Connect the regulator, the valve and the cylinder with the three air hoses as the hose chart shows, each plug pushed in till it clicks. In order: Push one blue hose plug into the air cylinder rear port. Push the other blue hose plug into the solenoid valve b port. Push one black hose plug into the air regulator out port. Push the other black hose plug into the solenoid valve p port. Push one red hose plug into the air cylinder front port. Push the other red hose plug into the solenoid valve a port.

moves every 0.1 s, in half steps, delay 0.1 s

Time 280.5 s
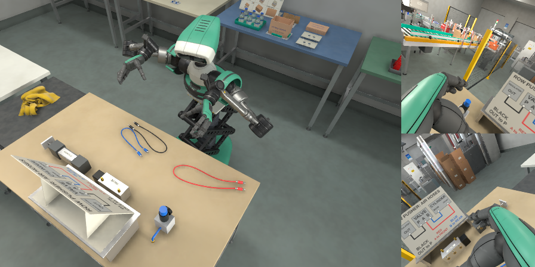C548 R428696509515542411401504485096t515488623i521606624m504606625r487607622l472604602e403720614 L498700438421545459459510591096t515512623i521394624m504394625r487393622l472396602e589738476

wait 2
Li501500500r500511501l500502501
Li502500500m501500500r500542494l502524507
Li502500500m502500500r502563467l506554496
Lr503549448l507560468
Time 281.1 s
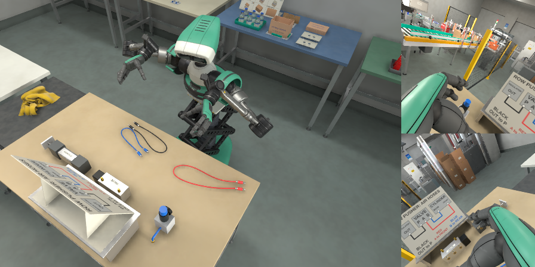C548 R428696509515542411401504485096t515488623i521606624m504606625r487607622l472604602e403720614 L498700438421545459459510591096t515512623i523395624m505394625r488440612l474426609e589738476

Lr502521458l505536455
Ll501510466
Ll500499485
Lr500500498
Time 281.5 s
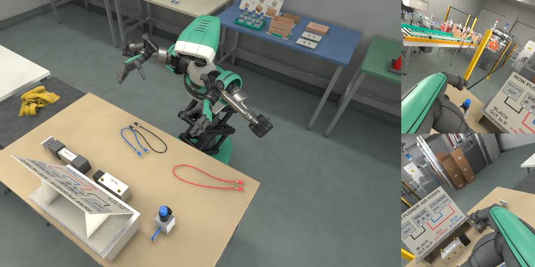C548 R428696509515542411401504485096t515488623i521606624m504606625r487607622l472604602e403720614 L498700438421545459459510591096t515512623i523394624m506394625r490461570l478462562e589738476

Lr500500498l500499497
Ri501500500r500489501l500498501 Lr500500498
Ri502500500m501500500r500458494l502476507 Lr500500498
Rm502500500r502437467l506446496
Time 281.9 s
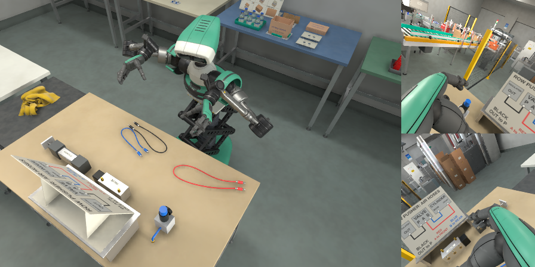C548 R428696509515542411401504485096t515488623i522605624m504606625r487588622l472596606e403720614 L498700438421545459459510591096t515512623i523394624m506394625r490461568l478461560e589738476

Rm502500500r503451448l507440468 Lr500499499l501500500
Ri501500500l505464455 Lr500499499
Rl501490466
Rl500501485
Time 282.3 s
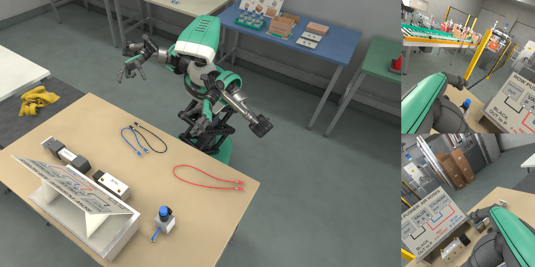C548 R428696509515542411401504485096t515488623i524605624m506606625r490539571l479538566e403720614 L498700438421545459459510591096t515512623i523394624m506394625r490460566l479461559e589738476

Rr500500498
R502494501r500501496l500501497 L502494501
R503482503r500501496e504488500 L503482503e488500497
R503468503499500502500r500500498e507476503 L503468503499500502500e482494496
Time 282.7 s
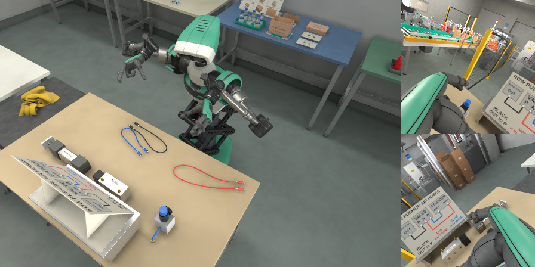C548 R428695509515542411401504485096t515488623i524605624m506606625r490540567l478539560e403719613 L498698438421545459459510591096t515512623i523394624m506394625r490460566l479461559e588738475

R505458504r500500499e510464507 L503456503e483482499
R503454503e511460505 L503454503e477478498
R502444501e512452503 L502446501e474470499
R500452500e511456505 L500452500e479470502
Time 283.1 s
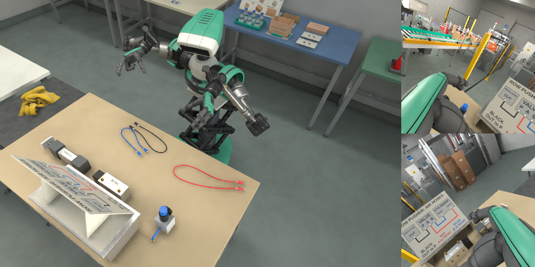C548 R429683510515542410401503485096t515488623i524605624m506606625r490540566l478539559e405710614 L499687439420544459459510591096t515512623i523394624m506394625r490460566l479461559e583733475

R500458500e509458509 L498458499e487468505
R500458500e509458509 L498456499e489468506
R500458500e509458509 L499456502e489468506
R500460500e509458509 L499458502e490468507
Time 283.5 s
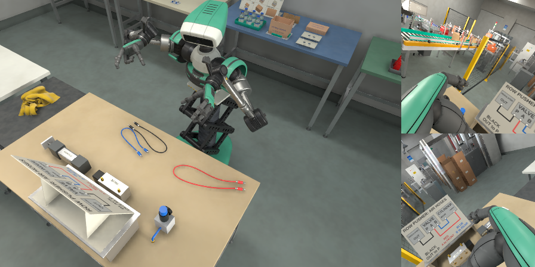C548 R428674510515542411401503485096t515488623i524605624m506606625r490540566l478539559e408700616 L499677439420544459459510591096t515512623i523394624m506394625r490460566l479461559e580726476

R498458499e510458507 L500458500e489468506
R498458499e508458506 L498460499e489470506
R500462500e508462506 L499464497e489472506
R500466500e506464505 L498466499e489474506
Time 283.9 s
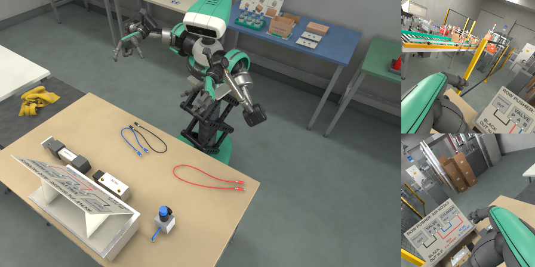C548 R428665509515542411401503485096t515488623i524605624m506606625r490540566l478539559e410691617 L498668439420544459459510591096t515512623i523394624m506394625r490460566l479461559e577719477

R499466497e507466503 L500464500e486476507
R498462499e507462503 L498462499e481474507
R498464499e506462505 L498464499e479476508
R498472499501500498500e506468505 L498472499e480484511
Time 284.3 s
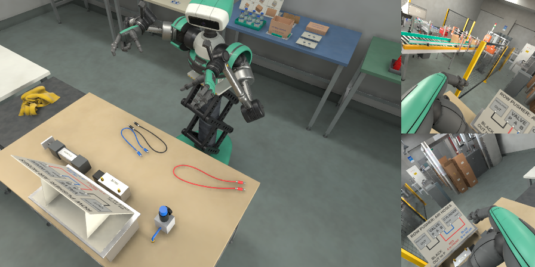C548 R428657509515542411401503485096t515488623i524605624m506606625r490540566l478539559e411683618 L498661438420544459459510591096t515512623i523394624m506394625r490460566l479461559e573714478

R498484499e503478503 L498482499e480494511
L498494499501500498500e480506506
R498502499 L498502499e484508502
hold
